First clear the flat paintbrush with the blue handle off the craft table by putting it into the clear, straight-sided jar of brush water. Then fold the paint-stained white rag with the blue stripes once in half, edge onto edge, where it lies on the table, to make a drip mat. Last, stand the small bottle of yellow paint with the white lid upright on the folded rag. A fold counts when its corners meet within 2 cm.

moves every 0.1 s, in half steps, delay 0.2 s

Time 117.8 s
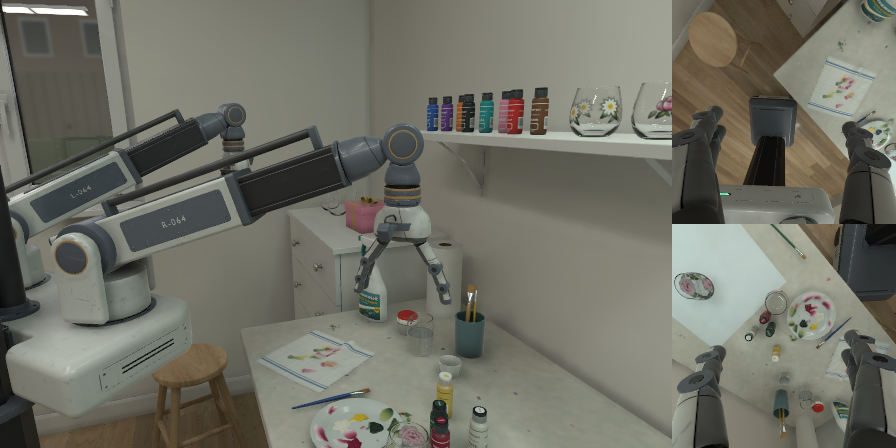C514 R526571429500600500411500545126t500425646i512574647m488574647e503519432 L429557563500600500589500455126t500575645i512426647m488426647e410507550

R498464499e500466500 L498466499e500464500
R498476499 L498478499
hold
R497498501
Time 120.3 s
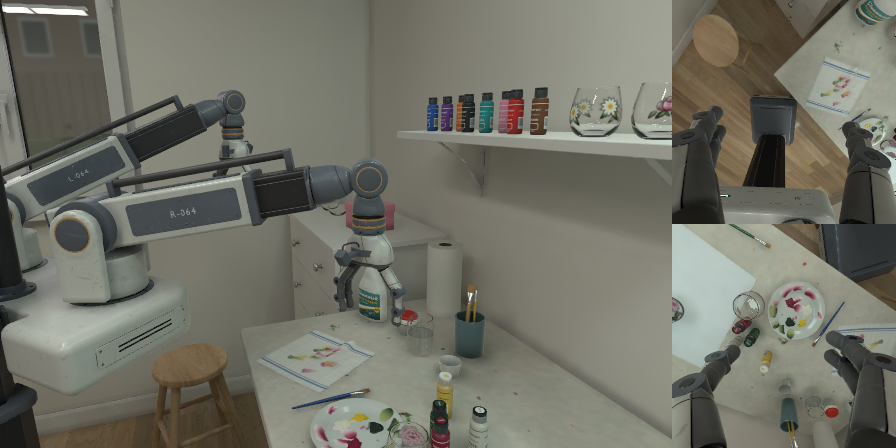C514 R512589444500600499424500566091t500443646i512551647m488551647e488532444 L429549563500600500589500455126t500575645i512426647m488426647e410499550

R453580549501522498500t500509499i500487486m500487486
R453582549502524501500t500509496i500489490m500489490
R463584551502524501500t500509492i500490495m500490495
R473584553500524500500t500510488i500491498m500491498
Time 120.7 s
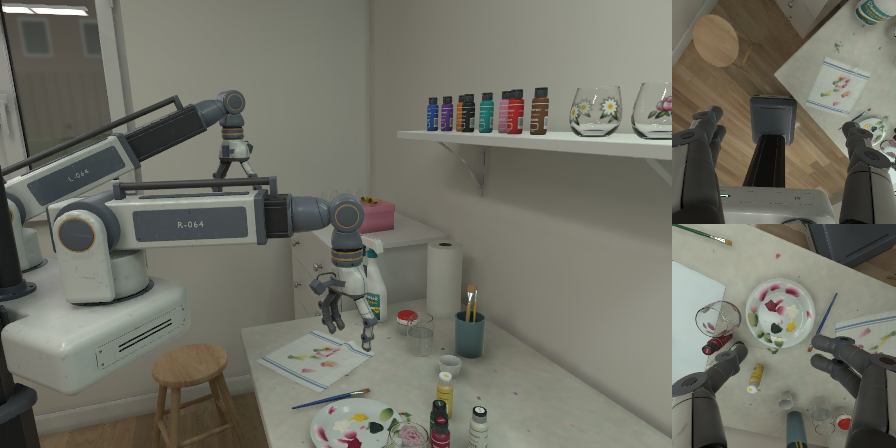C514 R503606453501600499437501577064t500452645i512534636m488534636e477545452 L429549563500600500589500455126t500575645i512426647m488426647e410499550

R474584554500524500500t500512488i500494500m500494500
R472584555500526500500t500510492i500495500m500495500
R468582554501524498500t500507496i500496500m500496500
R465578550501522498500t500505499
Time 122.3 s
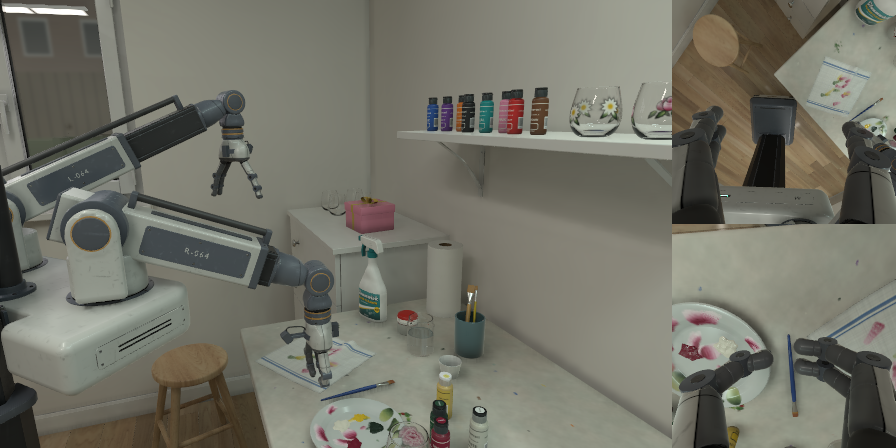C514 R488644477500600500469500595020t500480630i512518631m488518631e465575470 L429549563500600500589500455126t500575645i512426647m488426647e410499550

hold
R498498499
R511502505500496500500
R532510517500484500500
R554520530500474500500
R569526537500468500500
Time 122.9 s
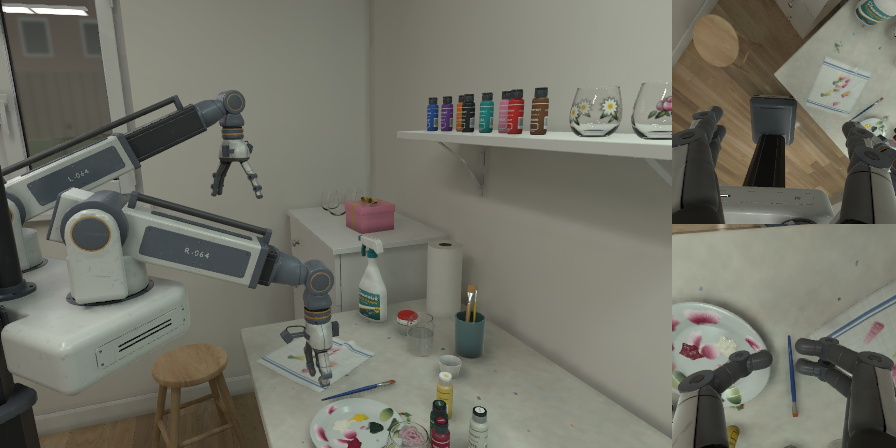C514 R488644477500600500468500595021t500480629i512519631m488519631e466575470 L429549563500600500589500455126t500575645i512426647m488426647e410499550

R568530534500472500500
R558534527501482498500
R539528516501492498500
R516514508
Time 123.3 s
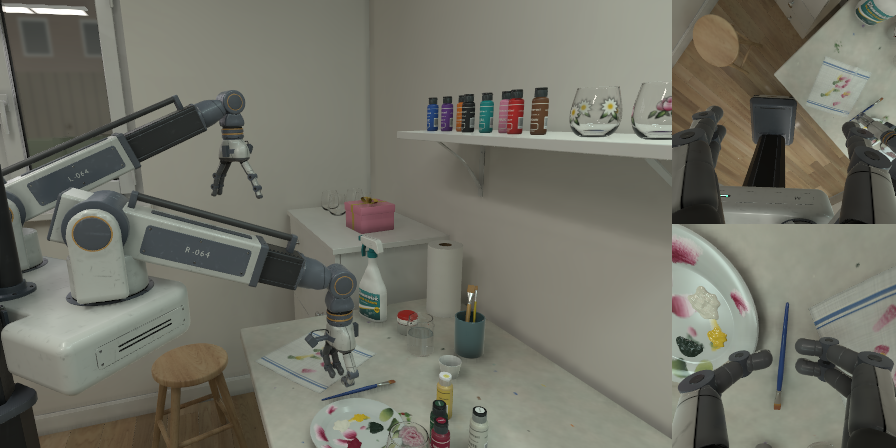C514 R501650484499600500450500587021t500480629i512519631m488519631e479580477 L429549563500600500589500455126t500575645i512426647m488426647e410499550

hold
hold
hold
R500512500
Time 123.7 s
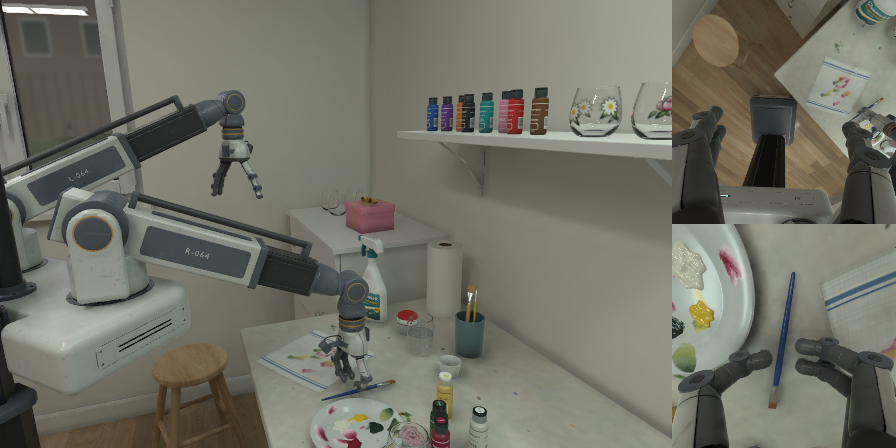C514 R506654486500600500447500585021t500480629i512519631m488519631e484584479 L429549563500600500589500455126t500575645i512426647m488426647e410499550

R503526499
R502528501
R500520500
R498510499
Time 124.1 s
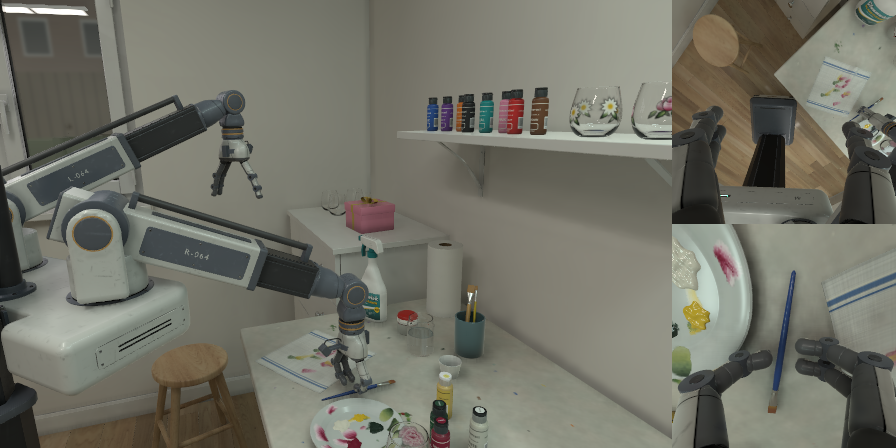C514 R507657487500600500447500585021t500480629i512519631m488519631e485586479 L429549563500600500589500455126t500575645i512426647m488426647e410499550

R498502499
hold
hold
R498500499
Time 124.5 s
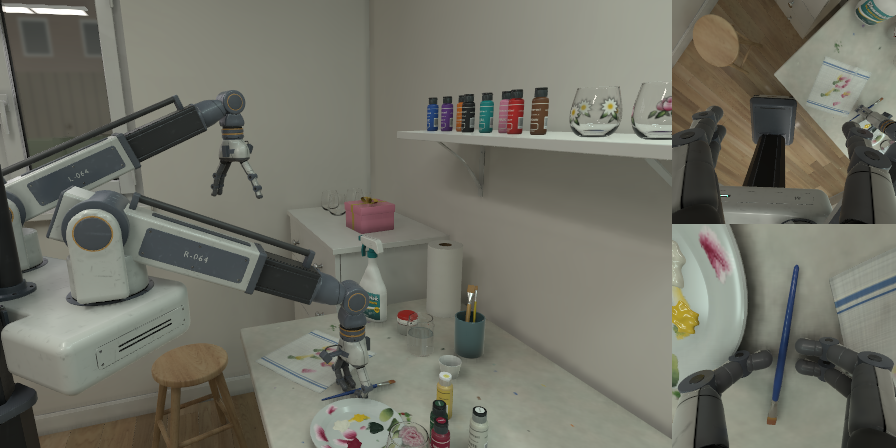C514 R507660487500600500447500585021t500480629i512519631m488519631e485589479 L429549563500600500589500455126t500575645i512426647m488426647e410499550

R498504499
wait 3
Rt500505501i500496501m500496501
R498500499
Ri500495500m500496500
Rt500503500i500495500m500495500
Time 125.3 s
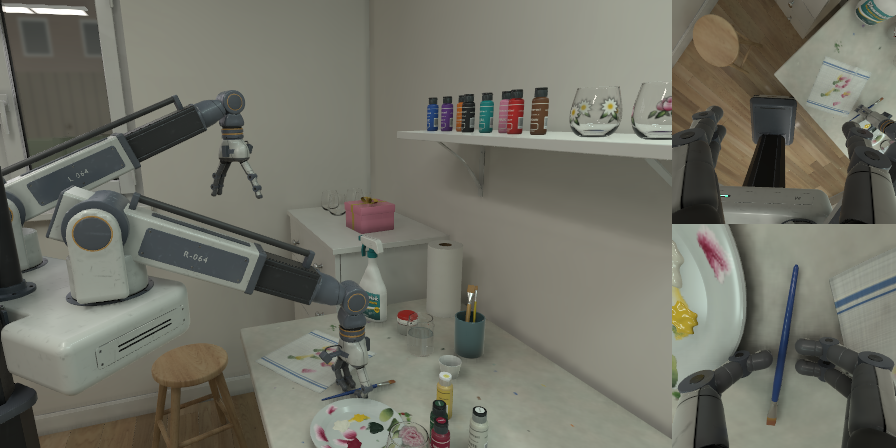C514 R507660487500600500447500585020t500481629i512518630m488518630e485589479 L429549563500600500589500455126t500575645i512426647m488426647e410499550

Rt500503500i500495500m500495500
Rt500503500i500495500m500495500
Rt500503500i500495500m500495500
R500498500t500503500i500495500m500495500
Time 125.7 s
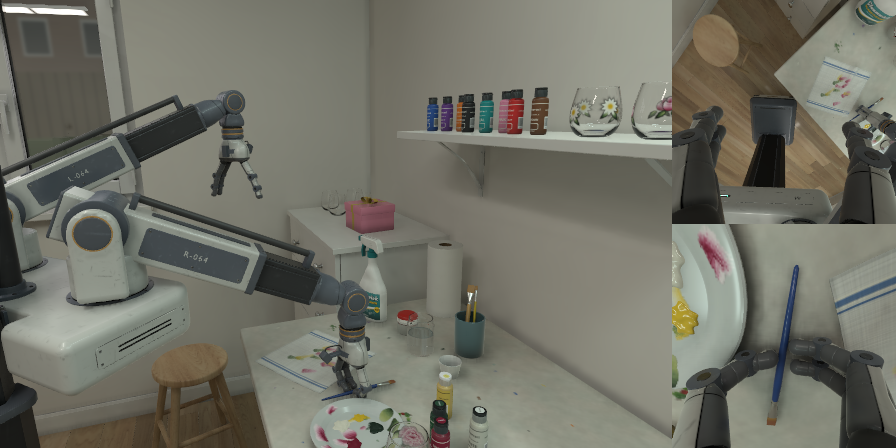C514 R507660487500600500447500585009t500486629i512512630m488512630e485589479 L429549563500600500589500455126t500575645i512426647m488426647e410499550

R500494500t500499500i500500501m500500501
R500488500t500501499i500500499m500500499
R500482500t500502498i500499498m500499498
R500476500
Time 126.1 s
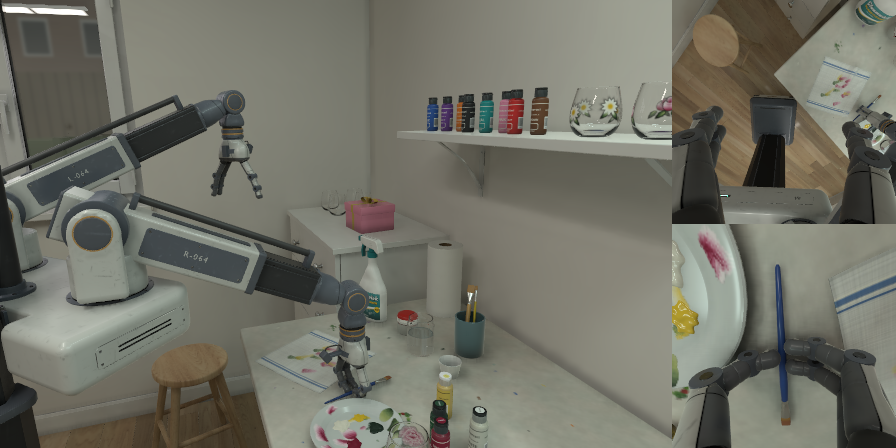C514 R507660487500600500447500585003t500488630i512508631m488509631e485589479 L429549563500600500589500455126t500575645i512426647m488426647e410499550

R505468503t500503499i500498499m500498499
R514458504t500502501i500498501m500498501
R525446507t500504501i500497501m500497501
R531440510i500497501m500497501
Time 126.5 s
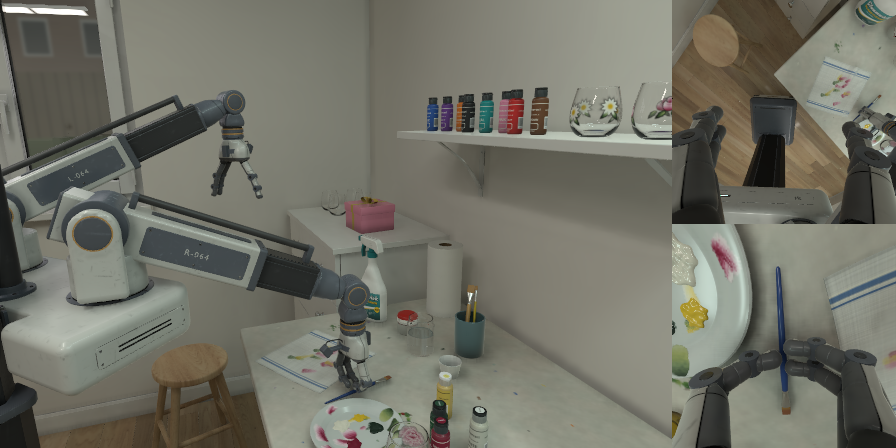C514 R507656487500600500447500585001t500490628i512507629m488508629e485585479 L429549563500600500589500455126t500575645i512426647m488426647e410499550

R521458508t500499500i500500501m500500501
R507482503t500502499i500498499m500498499
Ri500498499m500498499
Rt500503499
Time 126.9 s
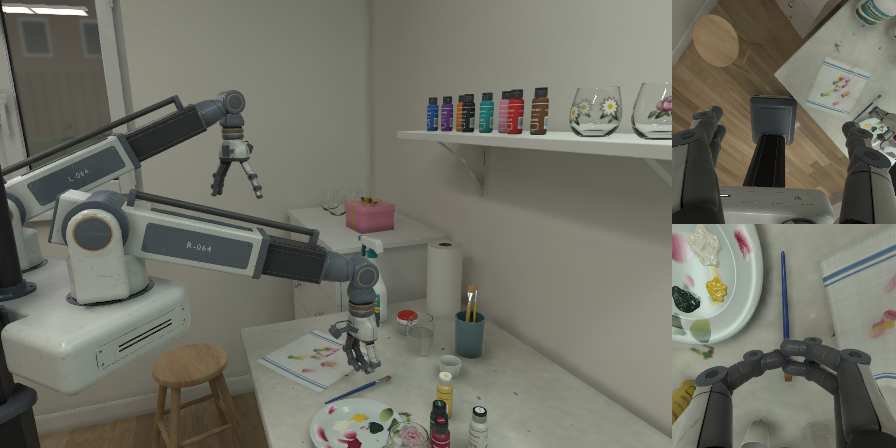C514 R513646489500600500447500585000t500493629i512505631m488505630e490577481 L429549563500600500589500455126t500575645i512426647m488426647e410499550

Ri500498499
R493506497t500500499i500500499m500500499
R479520492t500495500i500505500m500505500
R472532489500502500500t500490501i500511501m500511501
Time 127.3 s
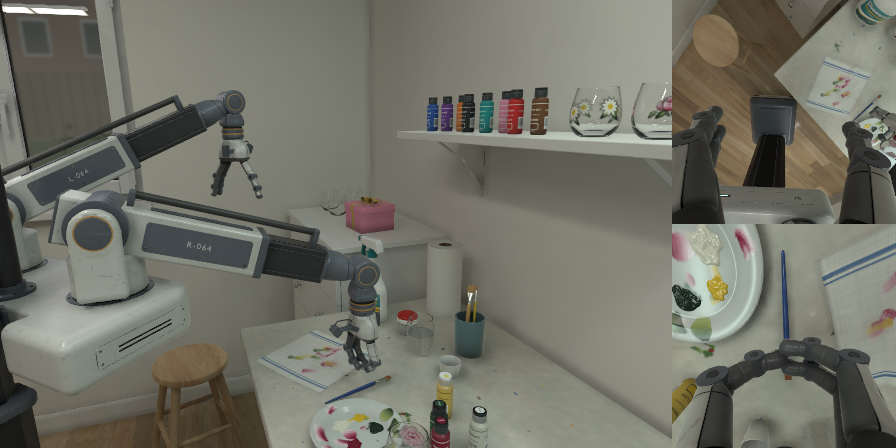C514 R513646489500600500447500585000t500494628i512504630m488504630e490577481 L429549563500600500589500455126t500575645i512426647m488426647e410499550

R470536488t500489501i500513501m500512501
R477534492t500492501
R486532496i500505500
R496524498m500502500
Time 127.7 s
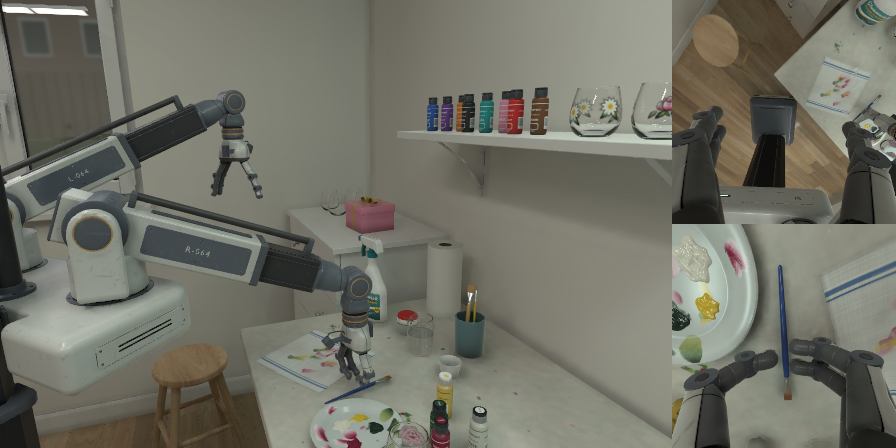C514 R508653487500600500448500586013t500484629i512514631m488514630e486582479 L429549563500600500589500455126t500575645i512426647m488426647e410499550

hold
R498500499
hold
hold
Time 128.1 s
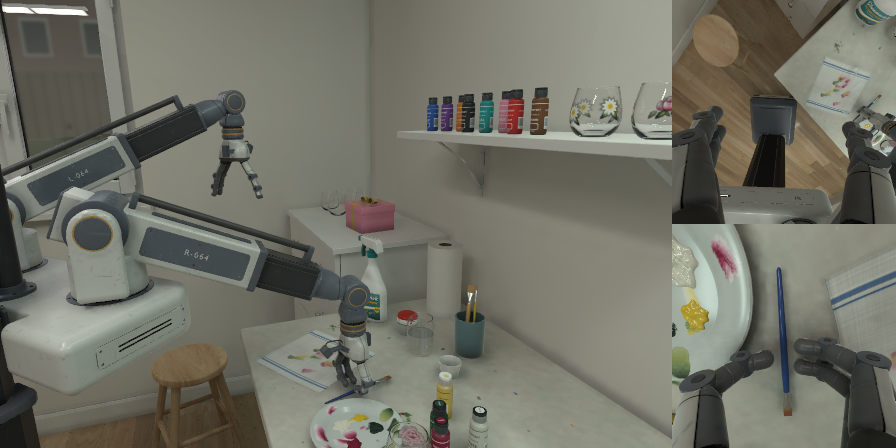C514 R507657486500600500448500586019t500481629i512518631m488517631e485586479 L429549563500600500589500455126t500575645i512426647m488426647e410499550

R500506500
R501514498
R499518497
R498514499
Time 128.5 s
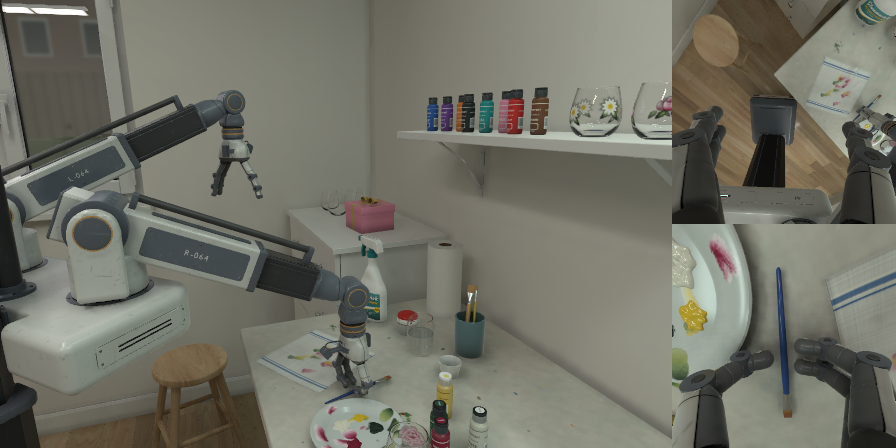C514 R507658486500600500448500585019t500481629i512518631m488517631e485587479 L429549563500600500589500455126t500575645i512426647m488426647e410499550

R498506499
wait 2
Rt500505501i500496501m500496501
hold
Ri500496500m500496500
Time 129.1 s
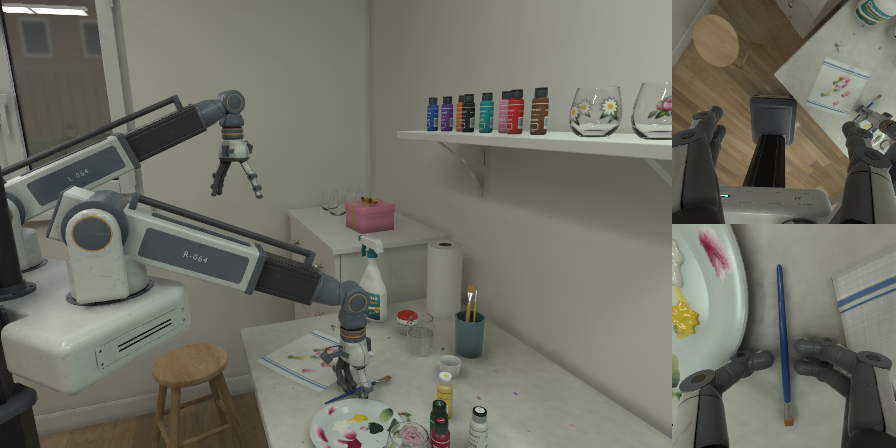C514 R507660486500600500448500585018t500482629i512517630m488517630e485589478 L429549563500600500589500455126t500575645i512426647m488426647e410499550

Rt500503500i500495500m500495500
Rt500503500i500495500m500495500
hold
Rt500503501i500496501m500496501
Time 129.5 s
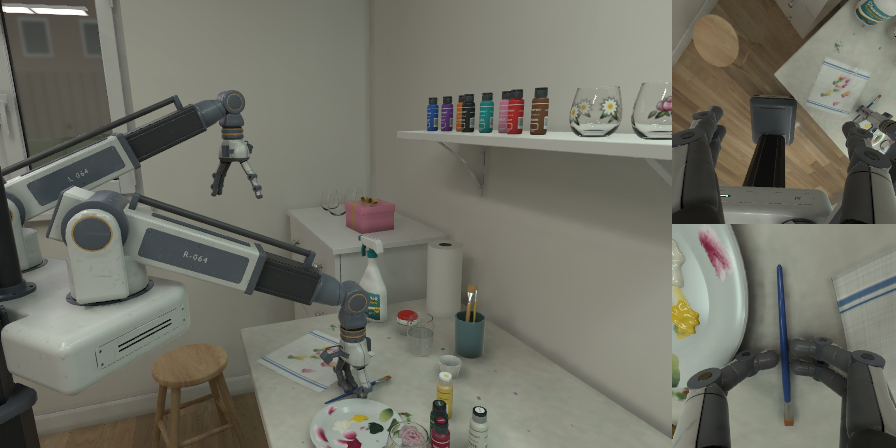C514 R507660486500600500448500585008t500487629i512513630m488512630e485589478 L429549563500600500589500455126t500575645i512426647m488426647e410499550

Rt500499500i500500501m500500501
Rt500500499i500499499m500499499
Rt500501498
Rt500503499i500498499m500498499
hold
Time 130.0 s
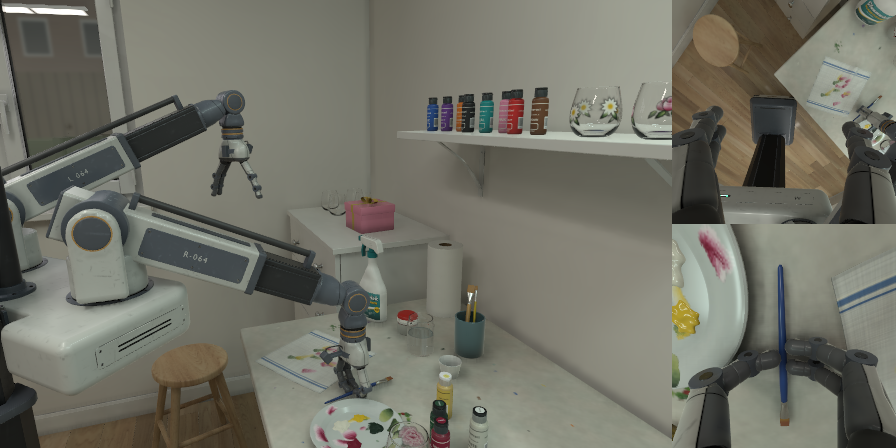C514 R507660486500600500448500585004t500488629i512509630m488509630e485589479 L429549563500600500589500455126t500575645i512426647m488426647e410499550

hold
R498494499
R498486499
R500480500
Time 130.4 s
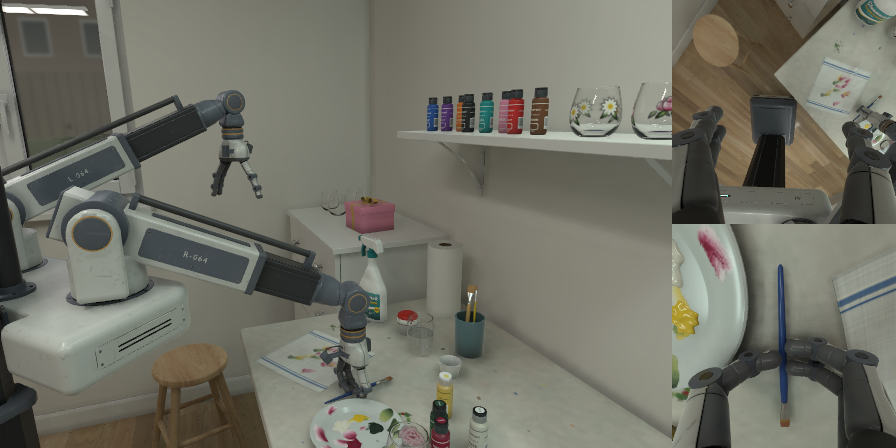C514 R507660486500600500448500585003t500489628i512509630m488509629e485589478 L429549563500600500589500455126t500575645i512426647m488426647e410499550

R500476500
R497472501
R497468501
R498458499
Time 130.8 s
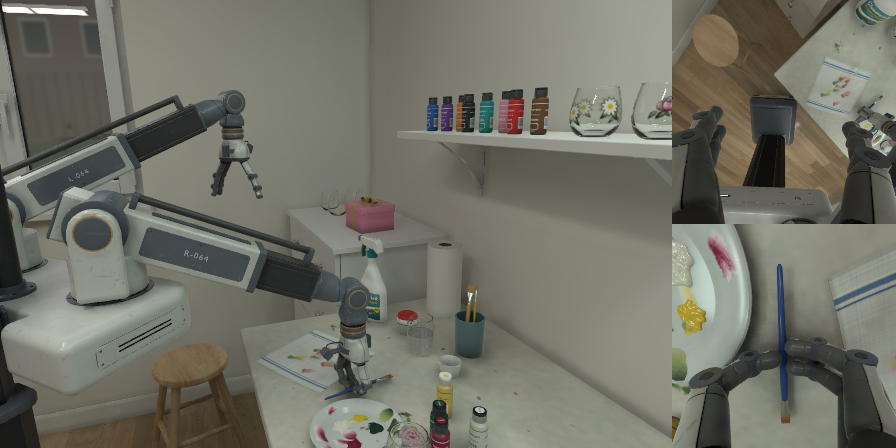C514 R507657486500600500448500586003t500489629i512509630m488509630e485587478 L429549563500600500589500455126t500575645i512426647m488426647e410499550

R500454500
R498466499
hold
hold
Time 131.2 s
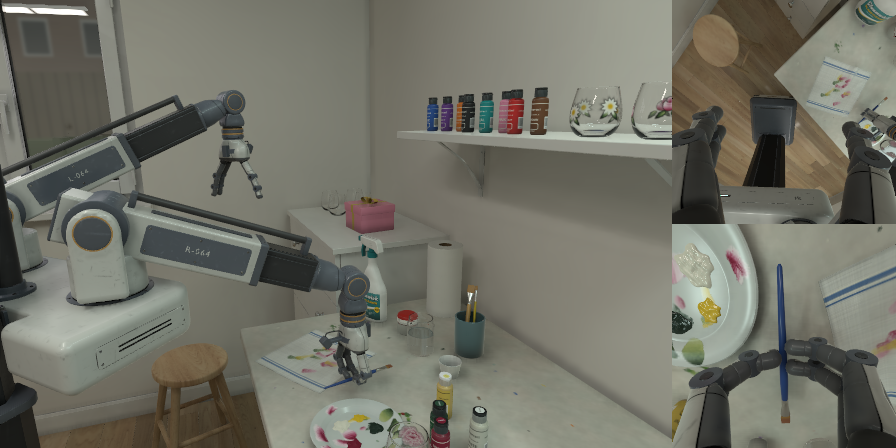C514 R507650486500600500448500586003t500489629i512509630m488509630e485581478 L429549563500600500589500455126t500575645i512426647m488426647e410499550

hold
R508484506494492499500
R518468513486484498500
R526452521479476497500
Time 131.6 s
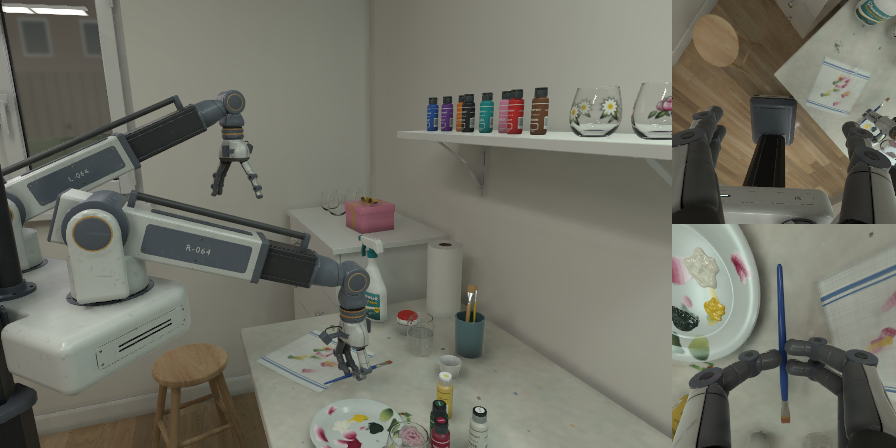C514 R507648486500600500448500586003t500489629i512509630m488509630e485579478 L429549563500600500589500455126t500575645i512426647m488426647e410499550

R529446523478472496500
R533444524476470495500
R533444524475468497500
R533444524475468497500
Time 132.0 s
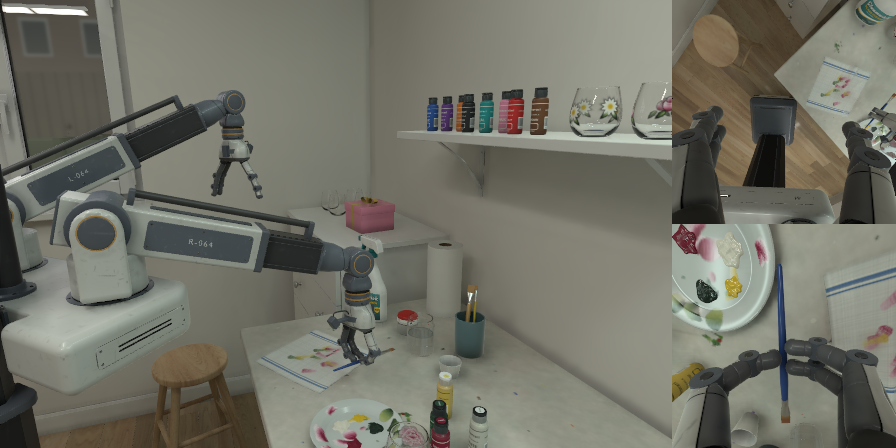C514 R512640489503599488436511576003t500489629i512509630m488509630e488573487 L429549563500600500589500455126t500575645i512426647m488426647e410499550

R531444523476470495500
R531446523476470495500
R531448523474468494500
R531452523473468496500
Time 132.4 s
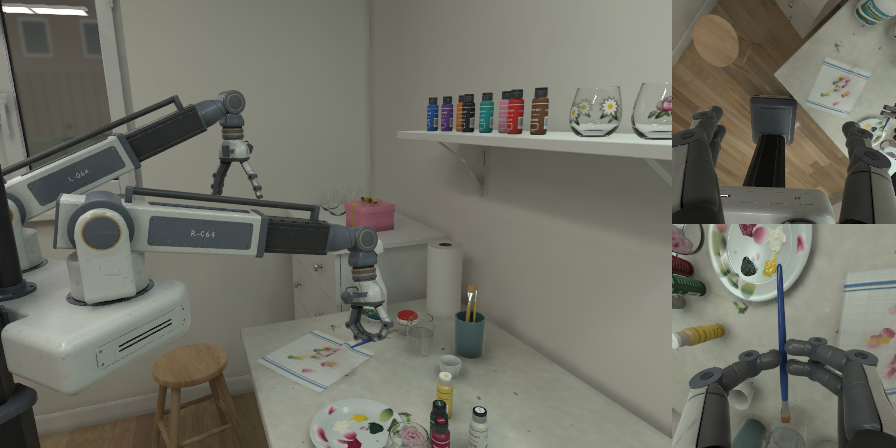C514 R519629494510595472422525557003t500489629i512509630m488509630e491567499 L429549563500600500589500455126t500575645i512426647m488426647e410499550

R531456523475470497500
R531460523476470495500
R529462523476470495500
R529464523474468494500
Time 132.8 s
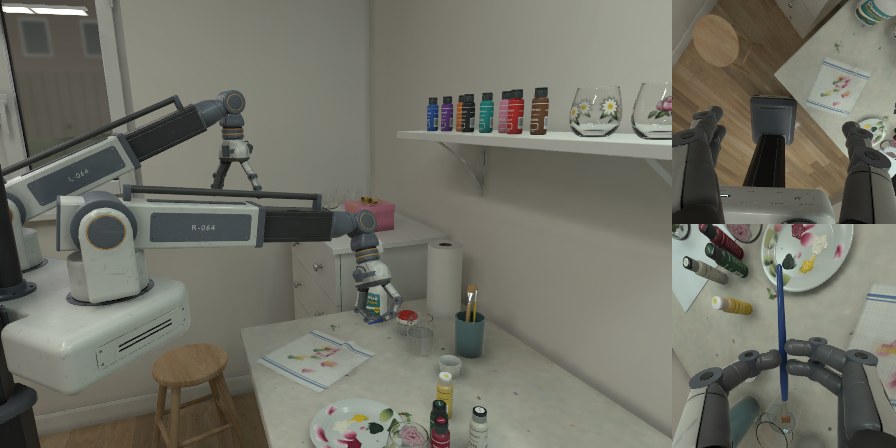C514 R526619499520589458412535533003t500489629i512509630m488509630e493562511 L429549563500600500589500455126t500575645i512426647m488426647e410499550

R532468522476468495500
R531472523476470495500
R530476521476470495500
R529478523474468494500
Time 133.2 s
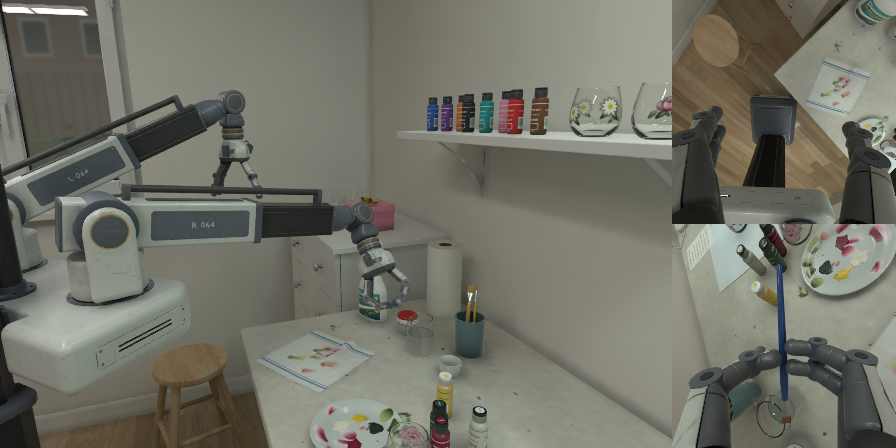C514 R533612504533580449409542506003t500489629i512509630m488509630e493561519 L429549563500600500589500455126t500575645i512426647m488426647e410499550

R530480521474468494500
R530484521476470495500
R530488521476470495500
R530490521475468497500
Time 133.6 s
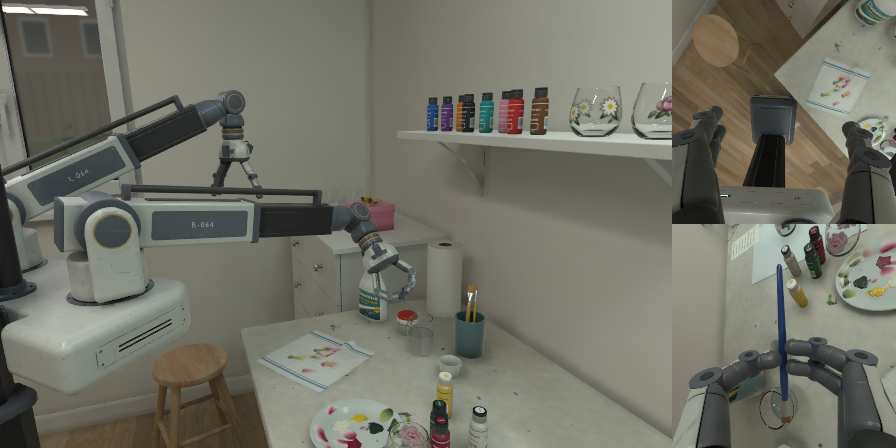C514 R540608508548568445412543478003t500489629i512509630m488509630e492563526 L429549563500600500589500455126t500575645i512426647m488426647e410499550

R528490520475468497500
R528492520476468495500
R530494521476470495500
R530496521476470495500
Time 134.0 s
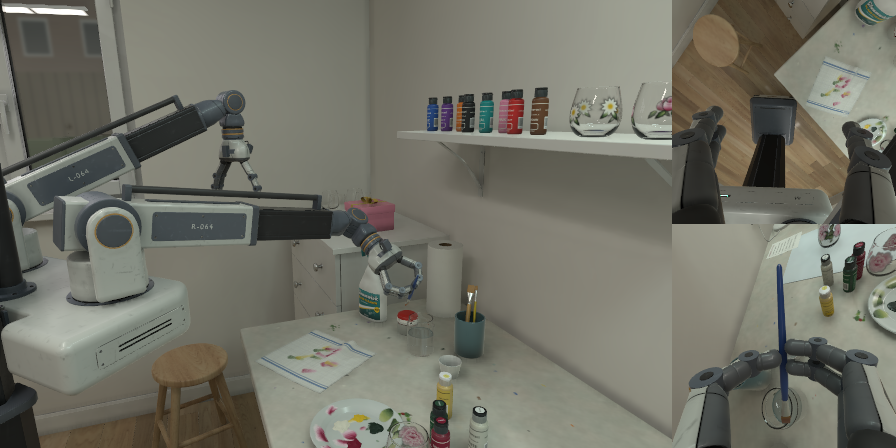C514 R547606513561557445421539453003t500489629i512509630m488509630e491567530 L429549563500600500589500455126t500575645i512426647m488426647e410499550

R530494521476468495500
R528494520476468495500
R529494518476468495500
R529494518476468495500
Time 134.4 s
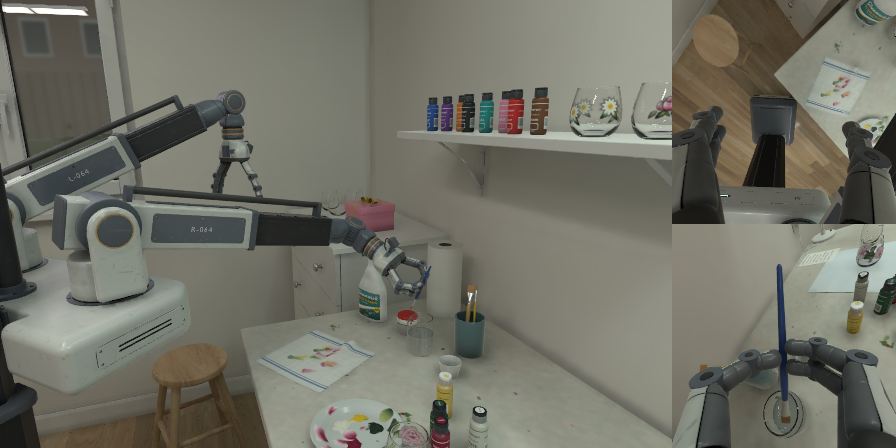C514 R554605517574546451435531431003t500489629i512509630m488509630e490572531 L429550563500600500589500455126t500575645i512426647m488426647e410499550

R529494518476470495500
R525494516479474497500
R519494511484480497500
R509496504492488498500
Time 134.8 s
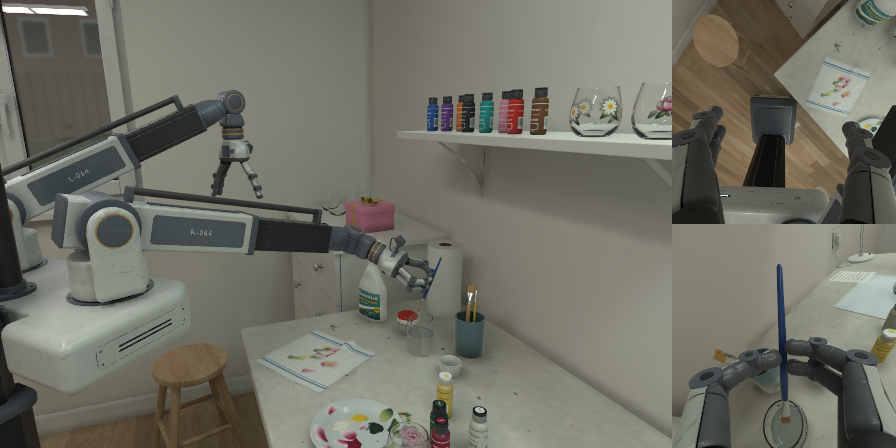C514 R561604522585536461453518414003t500489629i512509630m488509630e490577529 L429549563500600500589500455126t500575645i512426647m488426647e410499550

R502496501
hold
R498496499
R497500501
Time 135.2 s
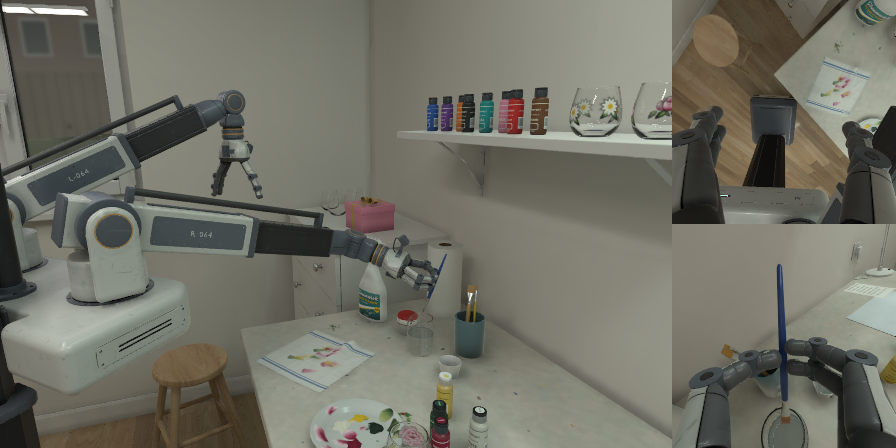C514 R564604524589532467461512409003t500489629i512509630m488509630e491578528 L429549563500600500589500455126t500575645i512426647m488426647e410499550

R494516508
R491532514
R489550515
R487560514
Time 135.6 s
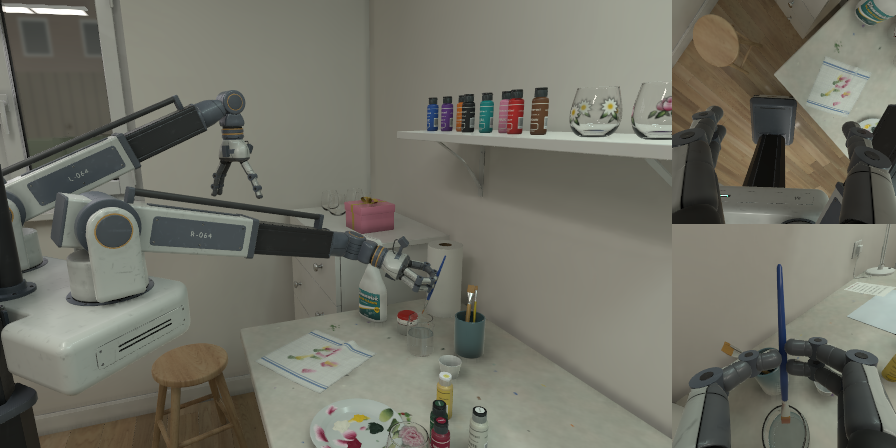C514 R563606525589532467461512409003t500489629i512509630m488509630e491579529 L429549563500600500589500455126t500575645i512426647m488426647e410499550

R486564511
R487562509
R488554507
R490544506
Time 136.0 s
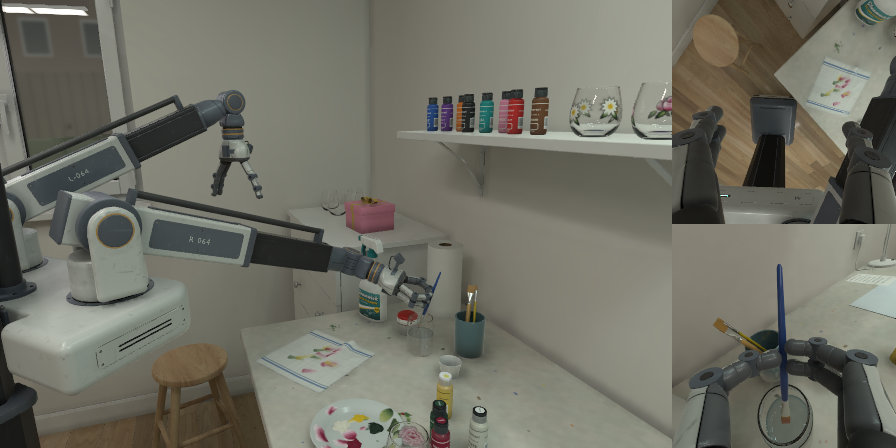C514 R561619528589532467461512409003t500489629i512509630m488509630e489590532 L429549563500600500589500455126t500575645i512426647m488426647e410499550

R491534505
R494526504
R495512502
hold
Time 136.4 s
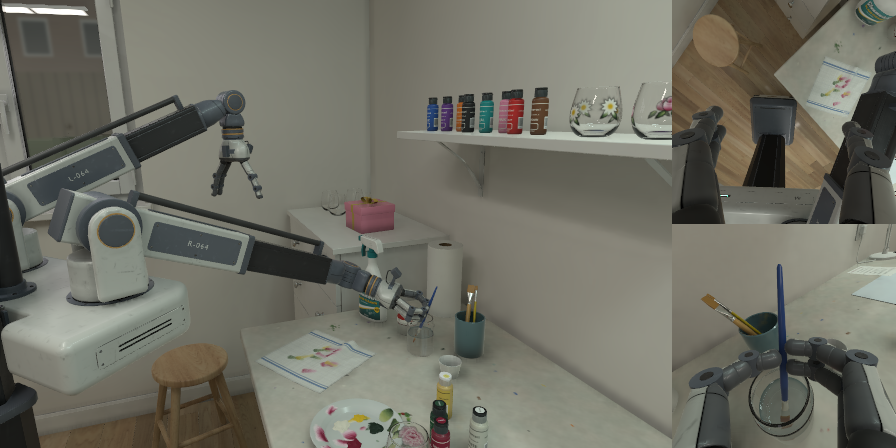C514 R559628529589532467461512409003t500489629i512509630m488509630e488599533 L429549563500600500589500455126t500575645i512426647m488426647e410499550

hold
hold
hold
Rt500501500i500499500m500499500
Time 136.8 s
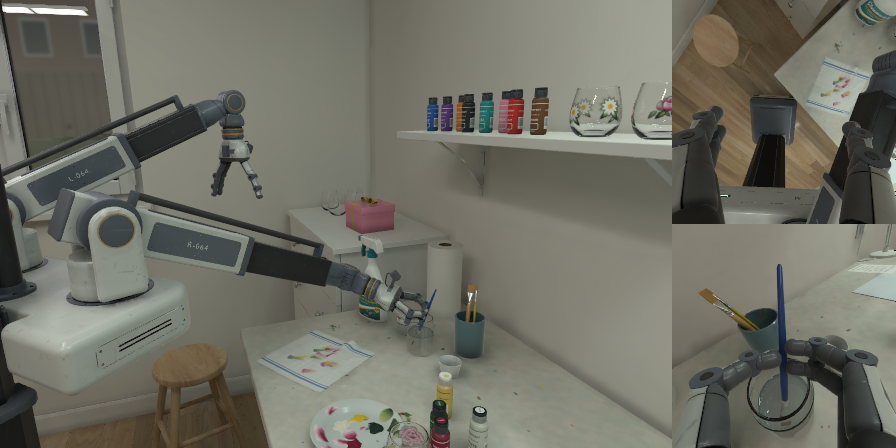C514 R559629529589532467461512409003t500489629i512509630m488509630e488600533 L429549563500600500589500455126t500575645i512426647m488426647e410499550

Rt500499500i500501500m500501500
Rt500498500i500502500m500502500
Rt500496500i500504500m500504500
Rt500495500i500505500m500505500
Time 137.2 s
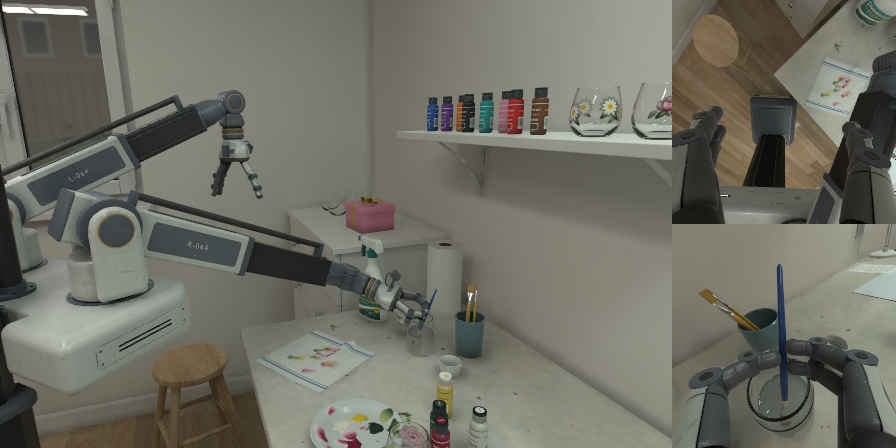C514 R559629529589532467461512409004t500488629i512510630m488510630e488600533 L429549563500600500589500455126t500575645i512426647m488426647e410499550

Rt500490501i500511500m500511500
hold
Rt500495500
hold
